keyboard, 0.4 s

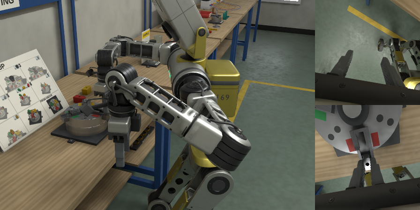R -184 613 1257, 0 100 0, 36 0 93, 14. L -78 504 768, 0 100 0, 10 0 100, 62. Base. Camera 725, 1 43 90, 100 -2 0

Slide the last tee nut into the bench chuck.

R> a28 f1 w11 x14
